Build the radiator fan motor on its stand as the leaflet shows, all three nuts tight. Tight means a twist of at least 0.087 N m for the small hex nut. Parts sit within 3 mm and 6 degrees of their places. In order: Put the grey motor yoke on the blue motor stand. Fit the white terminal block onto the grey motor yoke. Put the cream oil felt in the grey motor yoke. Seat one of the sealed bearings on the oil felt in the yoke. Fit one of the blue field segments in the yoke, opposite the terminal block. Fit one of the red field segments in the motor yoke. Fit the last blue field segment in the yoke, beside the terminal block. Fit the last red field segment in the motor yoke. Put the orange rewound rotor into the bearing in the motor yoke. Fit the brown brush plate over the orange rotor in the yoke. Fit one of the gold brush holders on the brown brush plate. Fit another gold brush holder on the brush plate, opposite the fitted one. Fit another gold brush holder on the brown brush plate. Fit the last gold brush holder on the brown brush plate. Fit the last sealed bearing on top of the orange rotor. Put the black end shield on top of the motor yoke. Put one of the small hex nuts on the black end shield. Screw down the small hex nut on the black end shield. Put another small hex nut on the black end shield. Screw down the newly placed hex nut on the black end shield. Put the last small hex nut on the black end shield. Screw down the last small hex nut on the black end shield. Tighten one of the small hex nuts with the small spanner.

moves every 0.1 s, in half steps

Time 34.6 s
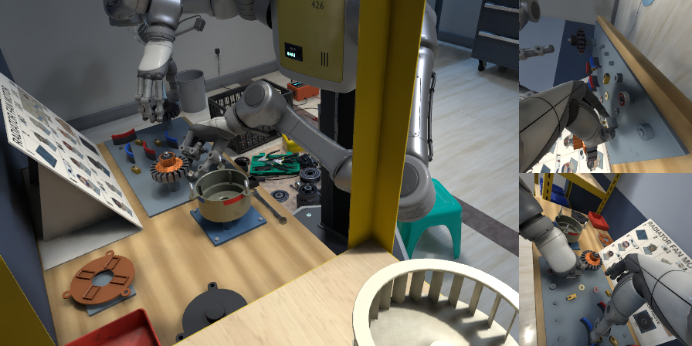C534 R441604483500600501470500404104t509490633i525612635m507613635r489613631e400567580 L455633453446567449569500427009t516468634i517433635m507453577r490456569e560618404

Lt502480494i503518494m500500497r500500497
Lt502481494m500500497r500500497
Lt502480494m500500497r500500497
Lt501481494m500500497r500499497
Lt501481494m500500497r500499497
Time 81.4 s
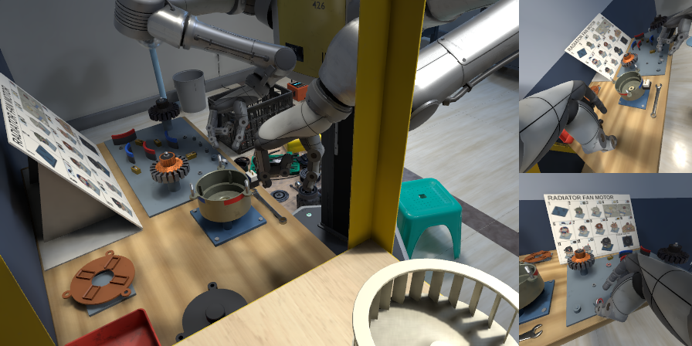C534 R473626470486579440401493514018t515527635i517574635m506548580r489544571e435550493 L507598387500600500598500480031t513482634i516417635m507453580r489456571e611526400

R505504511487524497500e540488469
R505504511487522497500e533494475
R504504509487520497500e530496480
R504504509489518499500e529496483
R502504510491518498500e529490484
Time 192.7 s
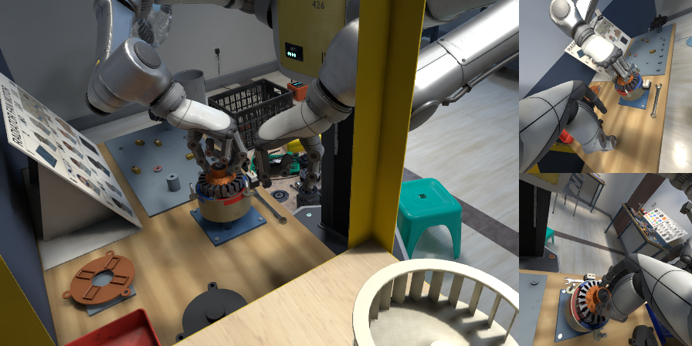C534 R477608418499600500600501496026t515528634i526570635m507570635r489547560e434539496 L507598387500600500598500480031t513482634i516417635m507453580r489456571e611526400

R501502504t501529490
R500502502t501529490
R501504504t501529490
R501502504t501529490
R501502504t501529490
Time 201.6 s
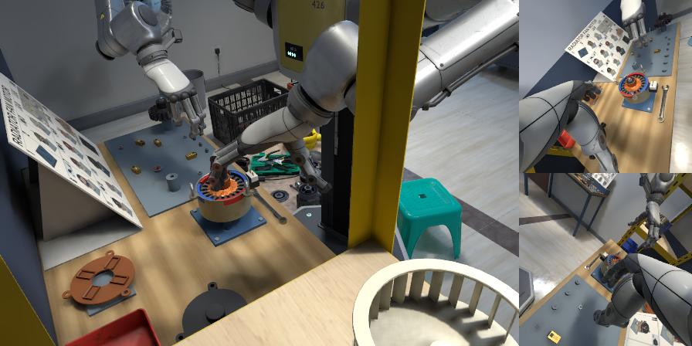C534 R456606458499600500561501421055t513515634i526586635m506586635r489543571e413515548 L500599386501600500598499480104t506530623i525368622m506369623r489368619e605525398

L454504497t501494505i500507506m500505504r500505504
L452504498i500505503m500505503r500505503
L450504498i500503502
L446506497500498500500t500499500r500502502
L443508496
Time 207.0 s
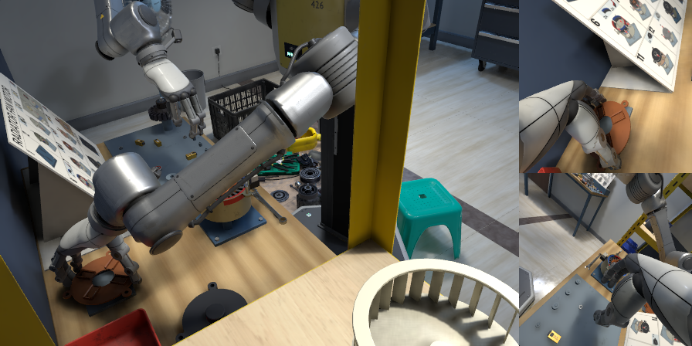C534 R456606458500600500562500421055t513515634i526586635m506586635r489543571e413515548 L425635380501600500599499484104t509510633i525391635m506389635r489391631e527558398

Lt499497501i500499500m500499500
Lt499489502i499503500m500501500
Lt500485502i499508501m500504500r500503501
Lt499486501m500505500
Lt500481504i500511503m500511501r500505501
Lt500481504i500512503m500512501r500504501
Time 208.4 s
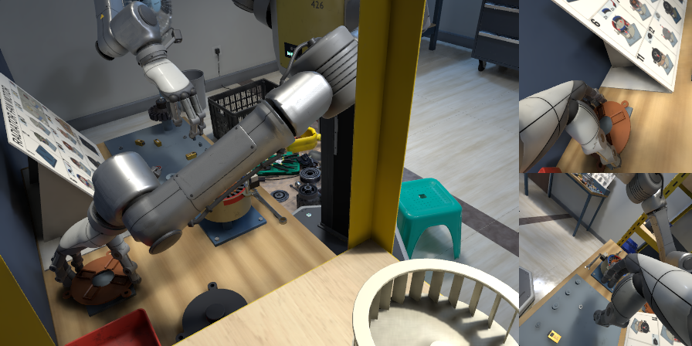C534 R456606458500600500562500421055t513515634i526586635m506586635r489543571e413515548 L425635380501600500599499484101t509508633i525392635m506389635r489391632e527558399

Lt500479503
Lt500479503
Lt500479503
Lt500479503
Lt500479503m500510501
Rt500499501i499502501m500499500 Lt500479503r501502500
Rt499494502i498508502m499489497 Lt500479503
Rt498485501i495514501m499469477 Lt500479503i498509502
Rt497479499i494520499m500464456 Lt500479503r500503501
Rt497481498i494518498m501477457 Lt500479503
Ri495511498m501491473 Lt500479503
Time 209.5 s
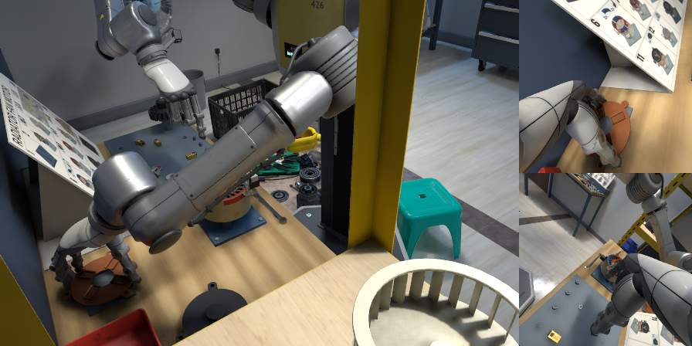C534 R456606458500600500562500421068t509494634i519608636m506549594r489543571e413515548 L425635380501600500599499484102t509508633i525392636m506389635r489391632e527558398

Rm501499488 Lt500479503r500502500
Rm500499493 Lt500479503
Lt500479503
R501500504t501505501i500497501 L502492501t500479503r501503500
R498502509500502500500t502509501i500494501 L502478501t499479503
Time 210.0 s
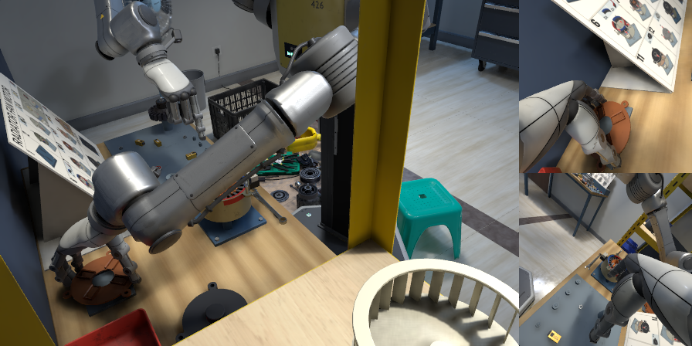C534 R456606458500600500562500421072t509491633i516611635m506547581r489543571e413515548 L425634380501600500599499484101t509508633i525392636m506389635r489391631e527558398

R497502513t502511501i500491501 L503468503t499479503
R498502515t502511500i500490500 L503466505t500483502i500508501r499503501
R498502515500502502500t502510500i500490500 L505462505t499492500i500505500m500503500
R498504515t502510500i500490500 L510460508t498496499m500502500r499502500
R502498501500500500500t502510500i500490500 L502500501t498516497i501492498m500496499r500500499
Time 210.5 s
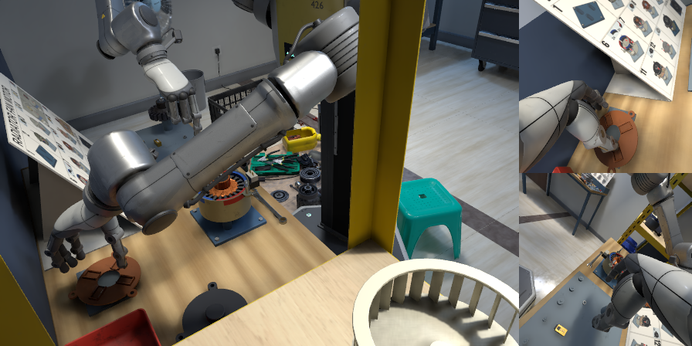C534 R455607462499600500560501420047t512508634i517595636m506547581r489543571e413515551 L426625381501600500599499484069t512486636i524404637m506399636r488395632e530551398

Rt502510500i500489500 Lt497515498i501493499m500497500
Rt502509500i500489500 Lt498505499i501498500m500499500r500499500
Rt502509500i500489500 Lt500490501i500506501m500503500
Rt501508500i499489500 Lt500486501i499507501m500504500
Rt501507500i499494500 Lt499507499i500495499m500497500
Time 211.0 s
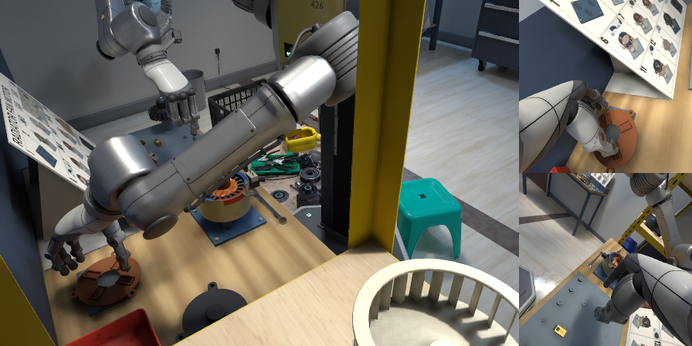C534 R455607461499600500560501420025t514522634i516579636m506547580r489543571e413515551 L425628381501600500599499484073t512490636i525403637m506399636r489395631e529553398

Rt500499500
Rt500507499i501489498m500500498r500500499
Rt500501500i500497500m501500500r500501500 Lt499507499i500496500m500497500r500498500
Rt500501500m500500501r500500501 Lt499507499i500494499m500494499r500495500
Rt500500501m500500501r500500501 L503496503t499509498i500492498m500491499r500491499
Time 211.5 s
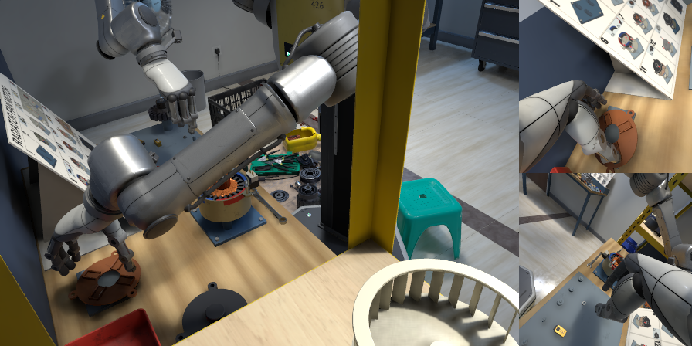C534 R455607461499600500560501420017t515527634i516572636m507547580r489544571e413515551 L425628381501600500599499484096t510505634i525393636m506393636r489392632e529553398

Rt500501500 Lt499510496i500490496m500490497r500490497
Lt499512495i500489495m500489496r500489495
Li500491496m500492496r500492496
Lt499505497
Li500498499
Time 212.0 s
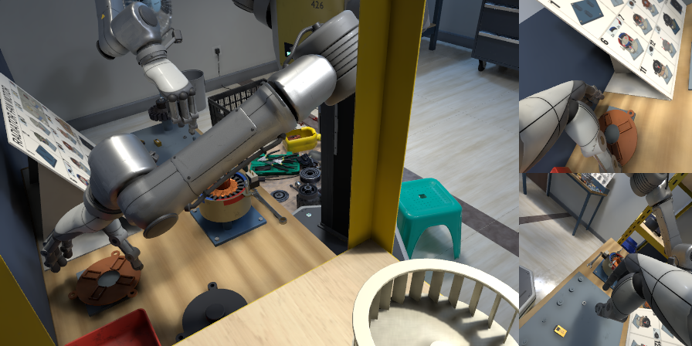C534 R455607461499600500560501420016t515528634i516573636m507547580r489543572e413515551 L426628381501600500599499484104t508519628i525378630m506379631r488378627e529553398

hold
hold
L502498501
L503498497500500502500
L503498495501498504500
L505500495500498506500
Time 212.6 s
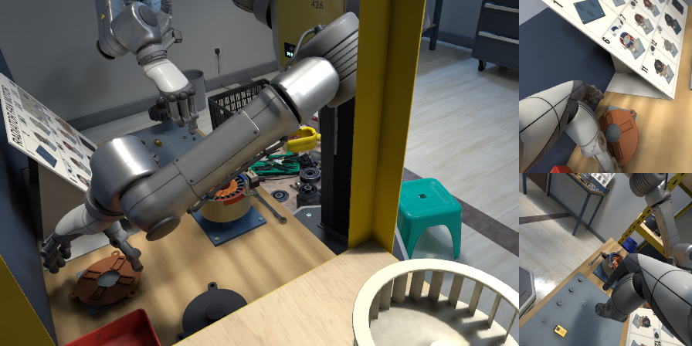C534 R455607461499600500560501420016t515528634i516573636m507547580r489543572e413515551 L425628380499600500599501484104t508519628i525378630m506378631r488378627e529554398

L505502495500498508500
L505502495502498508500
L503502497502498508500
L502504500501498506500
L502508501501498504500
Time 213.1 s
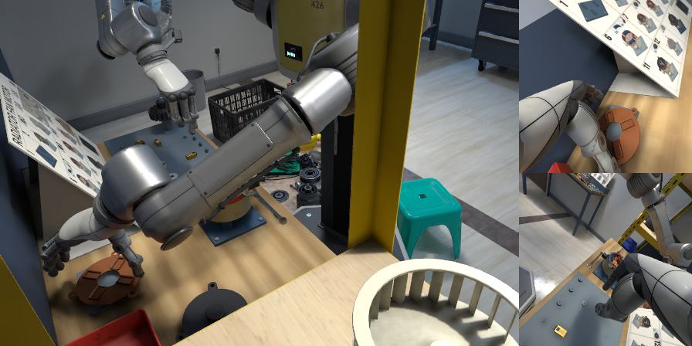C534 R455607461499600500560501420016t515528634i516573636m507547580r489543572e413515551 L426629379492600501599508486104t508519628i525378630m506378631r488378627e533556395

L503510503
L503510503
L502510501
L502512501
L503512503
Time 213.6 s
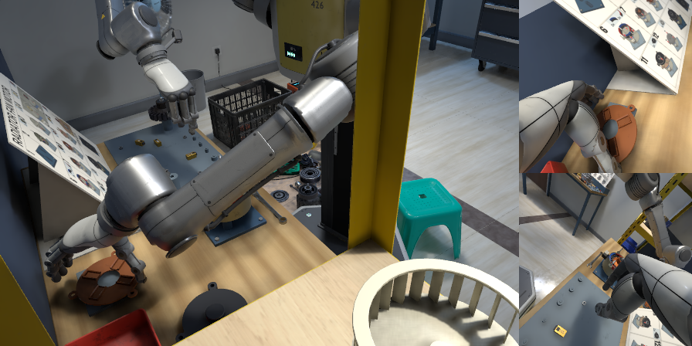C534 R455607461499600500560501420016t515528634i516573636m507547580r489543572e413515551 L426633379492600501599508487104t508519628i525378630m506378631r488378627e533559395

L503512503
L502512501
L502510501
L500504502
L500500502
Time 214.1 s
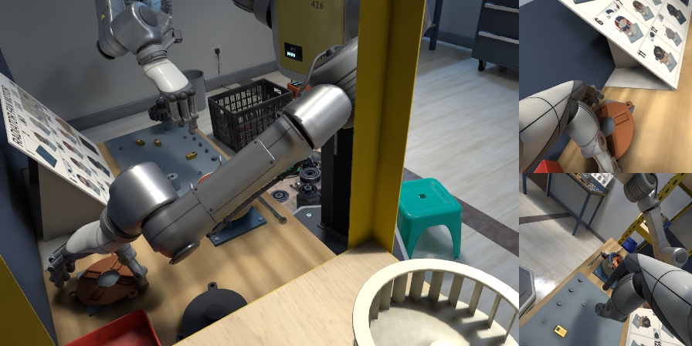C534 R455607461499600500560501420016t515528634i516573636m507547580r489543572e413515551 L426636379492600501599508486104t508519628i525378630m506378631r488378627e533561395

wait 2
Li501502501m500504501
Li502506502m501506501
hold
Li501506502m500506501
Li500506502m500506501
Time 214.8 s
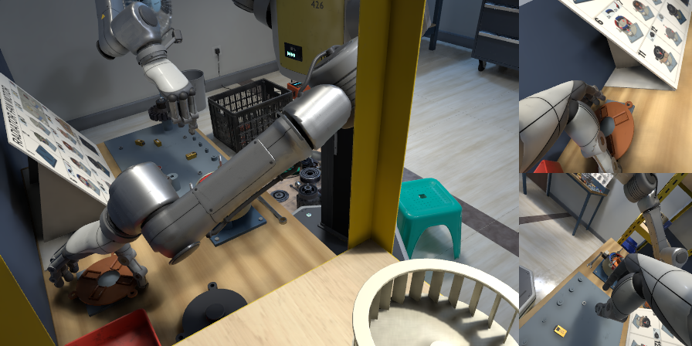C534 R455607461499600500560501420016t515528634i516573636m507547580r489543572e413515551 L426636379492600501599508486104t508519628i527384632m507385632r488378627e533561395

Li500506502m500506501
Li499506502m500505501
Li499506501m500505501
Li499506501m500505501
Li500506501m500505501
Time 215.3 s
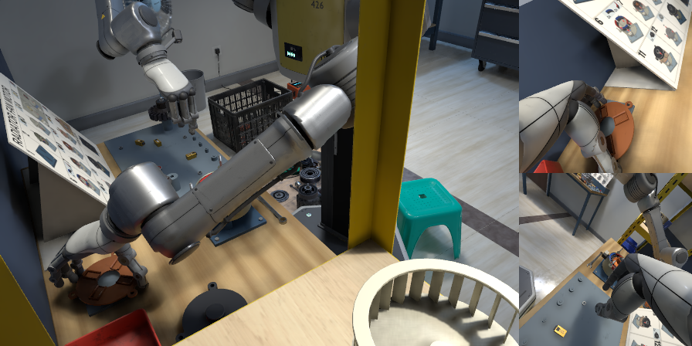C534 R455607461499600500560501420016t515528634i516573636m507547580r489543572e413515551 L426636379492600501599508487104t508519628i526394634m507394633r488378627e533561395

Li500506501m500504501
Li500506501m500504501
Li499506500m500504500
Li499506500m500505500
L502500501m500505500
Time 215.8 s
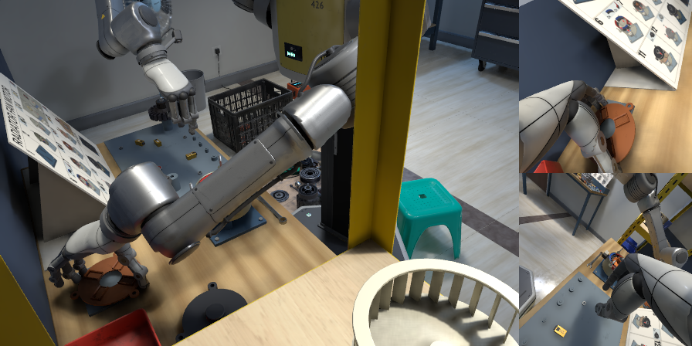C534 R455607461499600500560501420016t515528634i516573636m507547580r489543572e413515551 L426636379492600501599508486104t508521627i525401635m507400634r488378627e533561395

Li499506500m500505500
L503500503
hold
L502500501t500497501m500503500
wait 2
L502498501
L502496501
L502494501
L502492501
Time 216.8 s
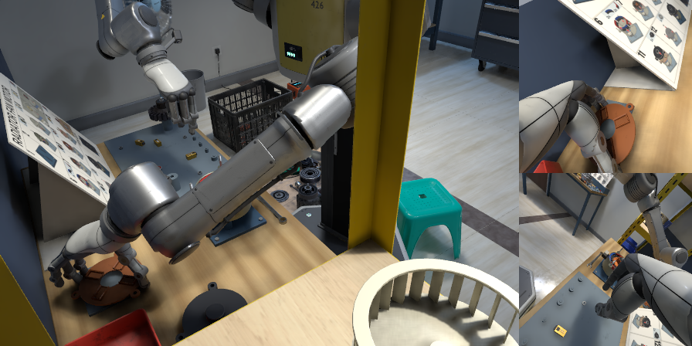C534 R455607461499600500560501420016t515528634i516573636m507547580r489543572e413515551 L426636379492600501599508486104t507522627i525402635m507401634r488378627e533561395

R502498501 L502490501
L502490501
L502492501
L502492501
L500494502
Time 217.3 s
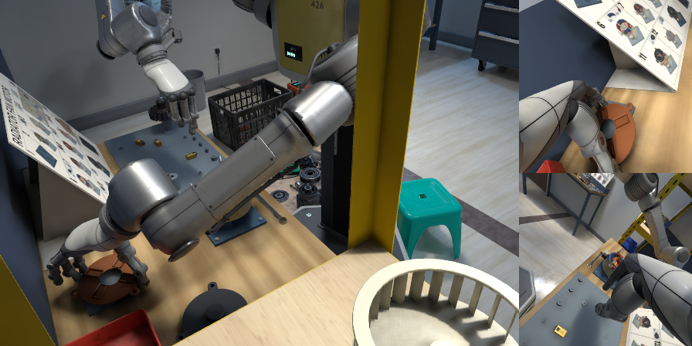C534 R455607461499600500560501420016t515528634i516573636m507547580r489543572e413515551 L426634379492600501599508487104t507522627i525403635m507401634r488378627e533560395

hold
hold
L502498501
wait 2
R501500506 L503486503
R500500508 L503474503
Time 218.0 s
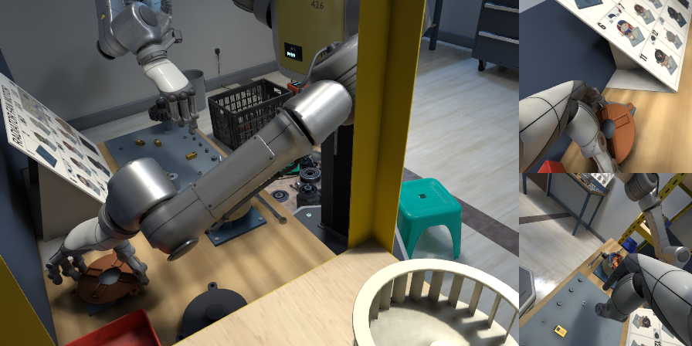C534 R455607461499600500560501420016t515528634i516573636m507547580r489543572e413515551 L426633379492600501599508487104t507522627i525403635m507401634r488378627e533559395

R499502511500502500500 L503470505
R499502513 L505470505
R497504513 L505468505
R497504513500502500500 L508470506
R497504513 L510468508
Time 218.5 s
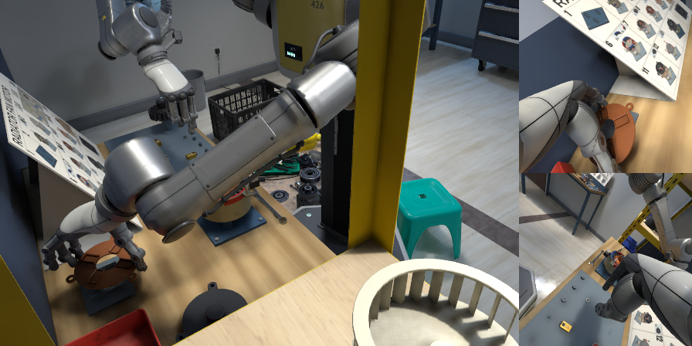C534 R455608464499600500559501420016t515528634i516573636m507547580r489543572e412515553 L427626380492600501599508487104t507522627i525403635m507401634r488378627e535553395

R499504513500502500500 L513464509
R499506513 L516462513
R499506511500502500500 L520462514
R497506511 L524462513
R497506513500502500500 L524462515
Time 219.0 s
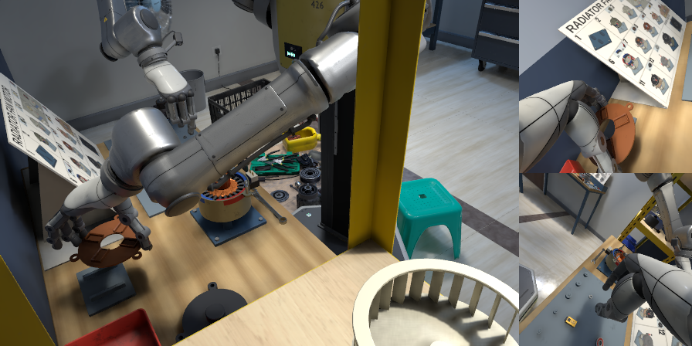C534 R453610467500600500558501418016t515528634i516573636m507547580r489543572e411516556 L431616382492600501599509487104t507522627i525403635m507401634r488378627e541544394

R499506513 L527464518
R499508513500502502500 L530468519
R499510513500504502500 L530472521
R499508513 L528474522
R499508511500502500500 L526480522
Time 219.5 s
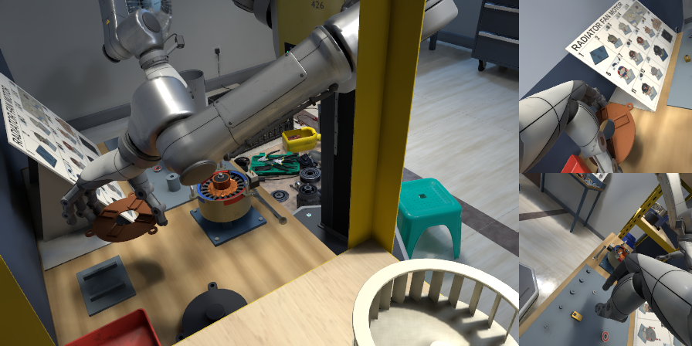C534 R453613470499600501556501417016t515528634i516573636m507547580r489543572e411516558 L438608387491600501599509487104t507522627i525403635m507401634r488378627e549535393

R499508511 L529490524
R499508511500502500500 L529492524
R499508511 L532492527500500500500
R500510510500502500500 L532492529
R500510510500504500500 L534492531
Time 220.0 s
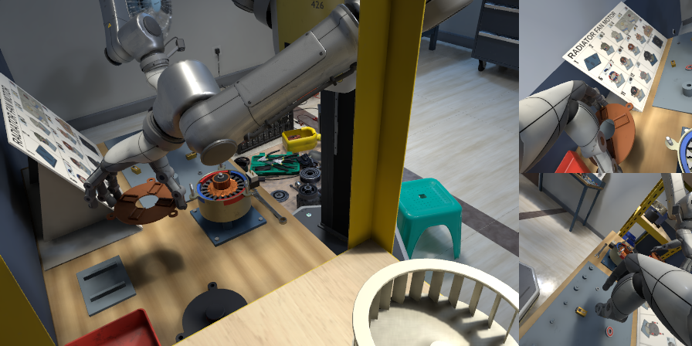C534 R452616472499600501554501416016t515528634i516573636m507547580r489543572e410517559 L446606394491600501599509487104t507522627i525403635m507401634r488378627e556528393

R498510509 L534492531
R498508509498502500500 L535494532
R500510508 L533494531498500500500
R500510508500502500500 L533496531
R500510506 L535496532
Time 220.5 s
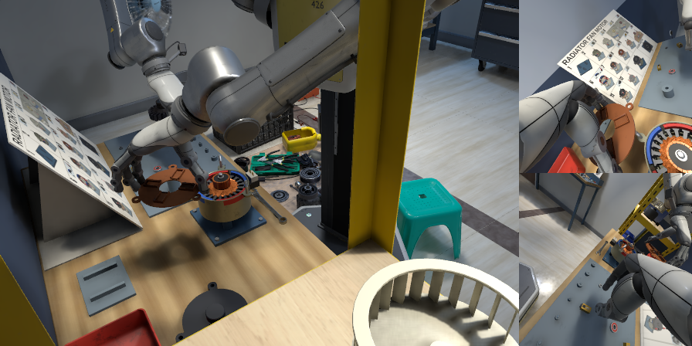C534 R451619474499600500552500415016t515528634i516573636m507547580r489543572e410519560 L455605402490600500599509487104t507522627i525403635m507401634r488378627e563522395

R500510506500502500500 L535496534
R500510506 L534496531
R500510506500502500500 L532496529
R500510506 L530496530
R500512506 L530498530
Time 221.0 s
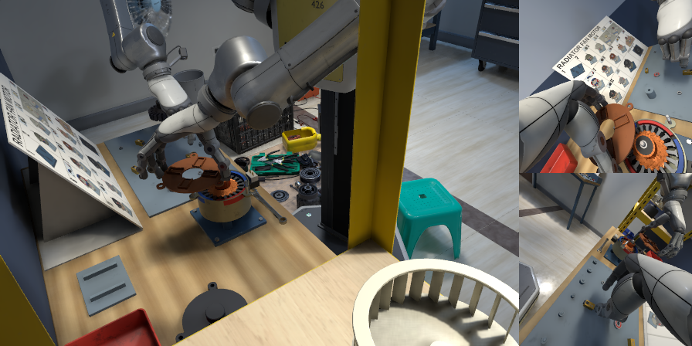C534 R451622475500600500551500414016t515528634i516573636m507547580r489543572e409520560 L464604411490600500599509487104t507522627i525403635m507401634r488378627e568515397

R501510506500502502500 L532500527
R501510504 L532502527
R501510504 L531504525
R501510504 L529506524
R501508504500502500500 L523506519
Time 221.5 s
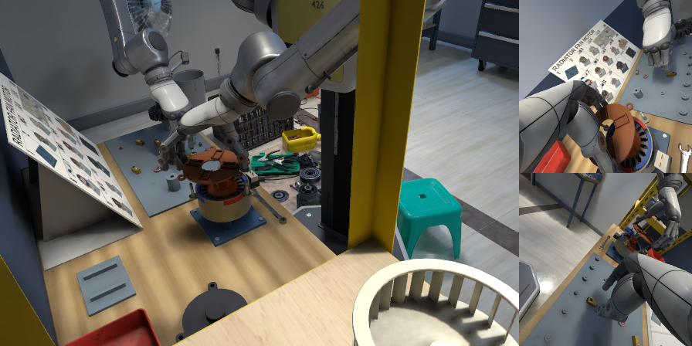C534 R450625476499600501550501414016t515528634i516573636m507547580r489543572e408521559 L472606417491600500599509487104t507522627i525403635m507401634r488378627e572510400

R500508502 L516508513
R500508502 L510514508
R500508502 L503518503
L502512501
hold
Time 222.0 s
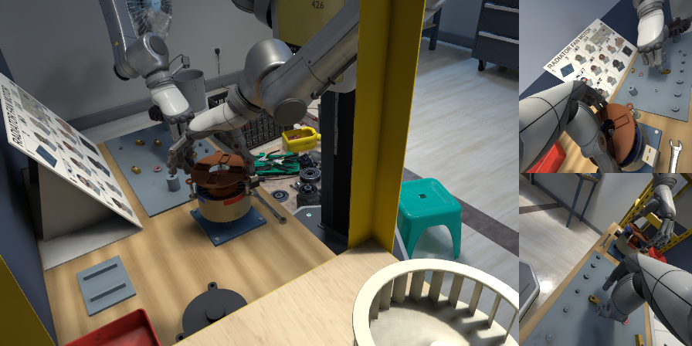C534 R450628476499600501550501413016t515528634i516573636m507547580r489543572e408523558 L474609419491600500599509487104t507522627i525403635m507401634r488378627e571511400

L503498503498500500500
hold
hold
hold
hold
hold
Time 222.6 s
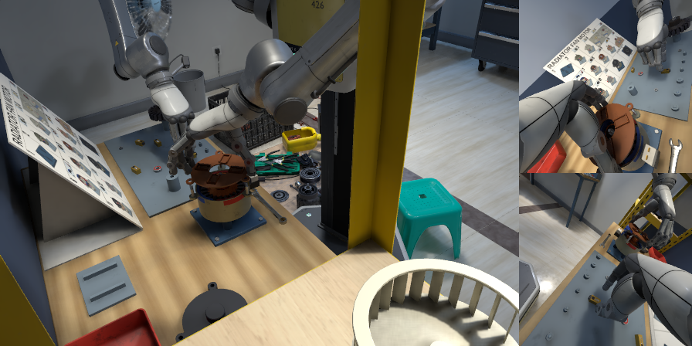C534 R450628476499600501550501413016t515528634i516573636m507547580r489543572e408523558 L474609419491600499599509487104t507522627i525403635m507401634r488378627e571510400

R502500501
R504500501
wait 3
L500498502
hold
L499500502500502500500
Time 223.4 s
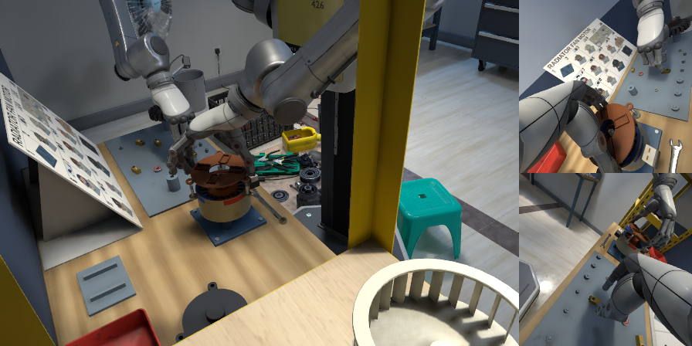C534 R451628476499600501550501413016t515528634i516573636m507547580r489543572e408523557 L474609419491600499599509487104t507522627i525403635m507401634r488378627e571510400

L500502502
L500502502498502500500
L500500502
L500500502
hold
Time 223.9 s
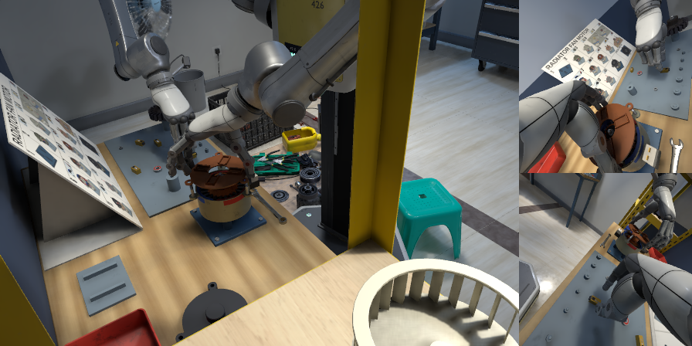C534 R450628476499600501550501413016t515528634i516573636m507547580r489543572e408523557 L474610419491600499598509485104t507522627i525403635m507401634r488378627e570511399

L502500501
L502502501
hold
L500502502
L500502502
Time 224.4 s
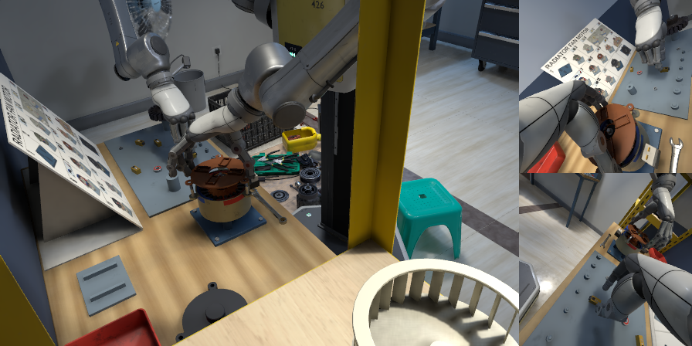C534 R451628476499600501550501413016t515528634i516573636m507547580r489543572e408523557 L474611419491600499598509485104t507522627i525403635m507401634r488378627e570511399

hold
L500502502
hold
L502502501
L500498502
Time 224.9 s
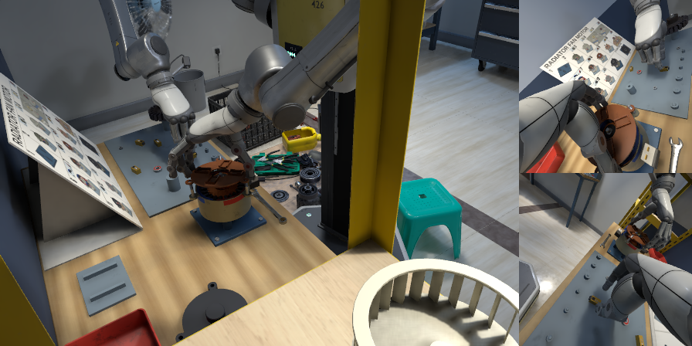C534 R451628476499600501550501413016t515528634i516573636m507547580r489543572e408523557 L474612419491600499599509485104t507522627i525403635m507401634r488378627e569511399

hold
L500498502
hold
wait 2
L500498502502500500500
hold
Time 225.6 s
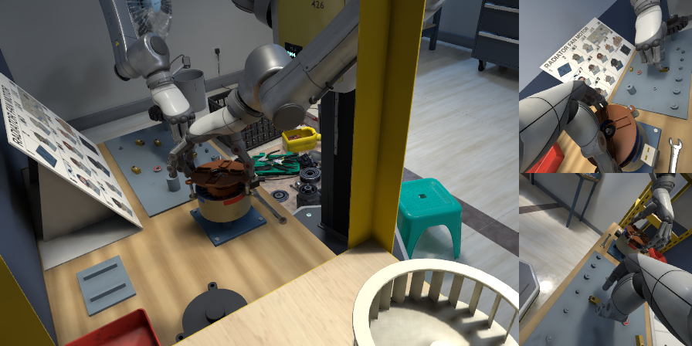C534 R451628476499600501550501413016t515528634i516573636m507547580r489543572e408523557 L474611419491600499599509485104t507522627i525403635m507401634r488378627e570512399

L500498500502502500500
L500496500504502501500
L502496501504500501500
L502496501504500499500
L500496502504500499500
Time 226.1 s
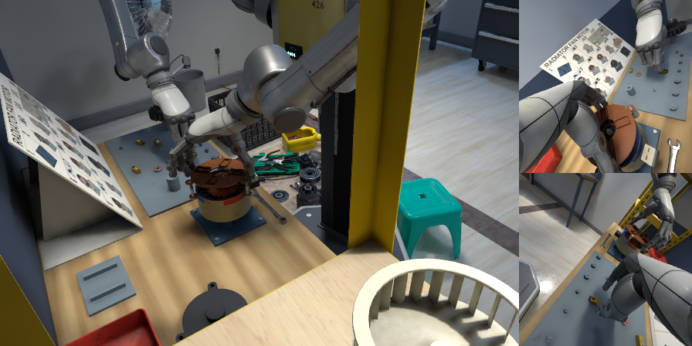C534 R451628476499600501550501413016t515528634i516573636m507547580r489543572e408523557 L474611419492600503599509485104t507522627i525403635m507401634r488378627e572514398

L500498502504502499500
L502498501504502501500
hold
L500498502502500500500
L500496502502500500500
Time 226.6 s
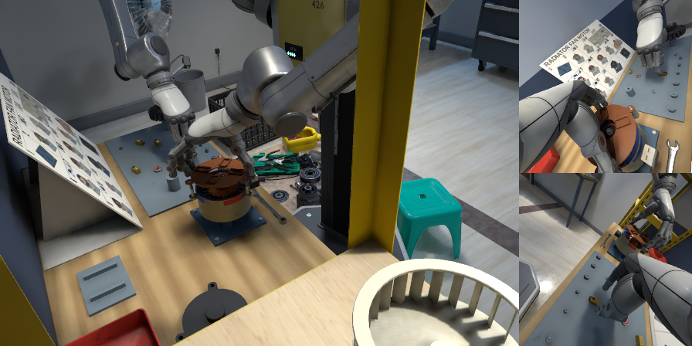C534 R451628476499600501550501413016t515528634i516573636m507547580r489543572e408523557 L474611419492600505598509485104t507522627i525403635m507401634r488378627e573517396

L500498502502502500500
hold
hold
hold
hold
L502498501
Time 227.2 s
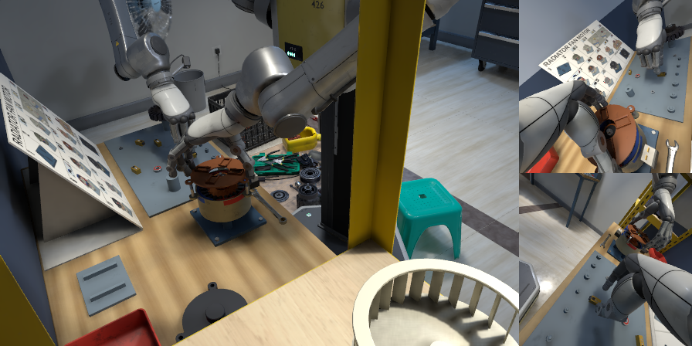C534 R451628476499600501550501413016t515528634i516573636m507547580r489543572e408523557 L474611419492600506598509484104t507522627i525403635m507401634r488378627e574518396

hold
hold
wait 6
L502500501502500500500
hold
L502500501502500501500
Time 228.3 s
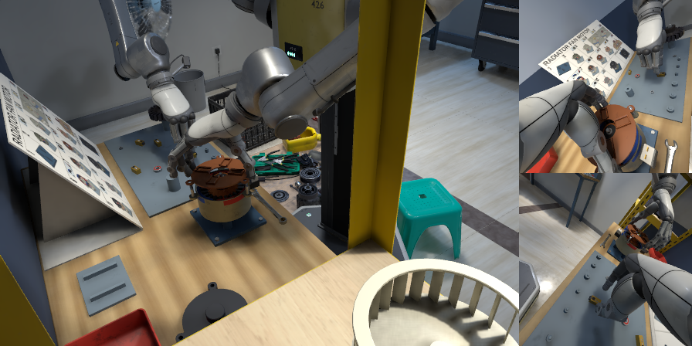C534 R450628476499600501550501413016t515528634i516573636m507547580r489543572e408523557 L474611419493599507598508484104t507522627i525403635m507401634r488378627e574519395

L502498501502500501500
L502500501504500499500
hold
L500500502502500501500
L500500502502500501500
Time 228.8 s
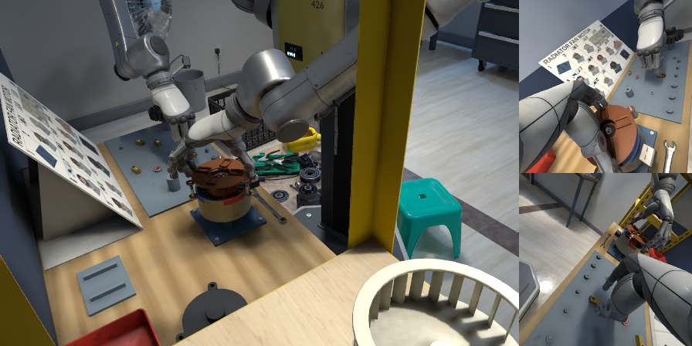C534 R450628476499600501550501413016t515528634i516573636m507547580r489543572e408523557 L474611419493599510598509485104t507522627i525403635m507401634r488378627e575521394

L500500502504502499500
hold
L500498502
hold
L500498502
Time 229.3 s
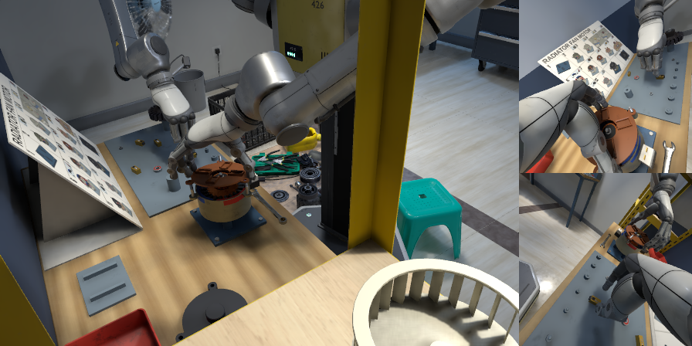C534 R450628476499600501550501413016t515528634i516573636m507547580r489543572e408523557 L474611419493599512598508484103t507521627i525404635m507401634r488378627e576522394

Li499503500
Li499503500
Li499504500
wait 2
Lt500499501i500501500m500502500
Lt500500499i500499500m500500501
Lm500499500
Lt500501500i500498500r500499499
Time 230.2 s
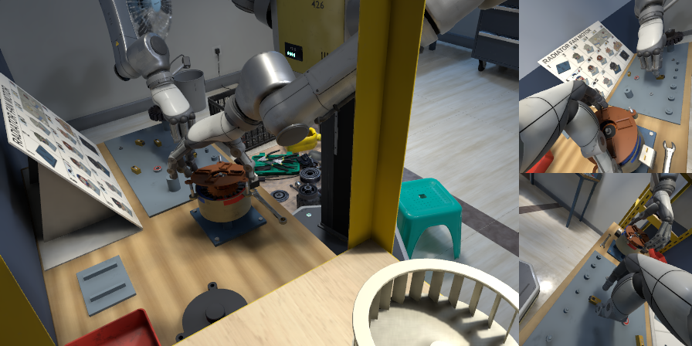C534 R451628476499600501550501413016t515528634i516573636m507547580r489543572e408523557 L474611419493599512598509484102t508520627i524406635m507399635r488378627e576523394

Lt499504499m500499499r500498499
L500498502500498500500i500498500m500499500r500497498
Lt499507498i500495500m500495500r500495496
Lt499509495i500489500m500489500r500493494
Lt499510492i500488501m500483497r500493494
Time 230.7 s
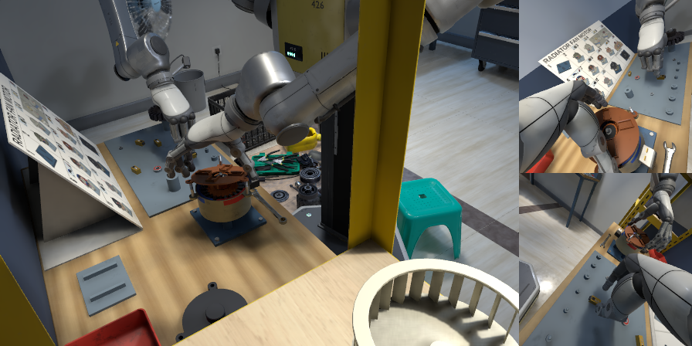C534 R450628476499600501550501413016t515528634i516573636m507547580r489543572e408523557 L474611419493599512599509485104t506529625i524400635m507394634r488373622e576522394

Lt499509491i500480495m500482493r500492494
Lt500507493i500479490m500484491r501492493
Li500485492m500489493r500492493
Li501489493r500495496
Lr500499499
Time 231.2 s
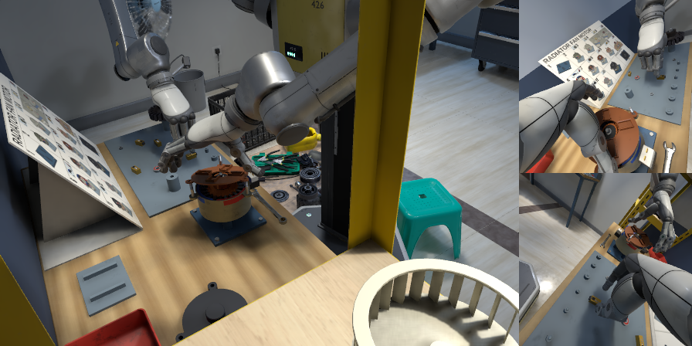C534 R451628476499600501550501413016t515528634i516573636m507547580r489543572e408523557 L474611419493599512599509485104t506539615i525374626m507371625r489361612e576522394

Lr500502501
Lt500499501i500499499r500503502
Lt500498501r500503503
Lt500497502
Lt500497502r500503503
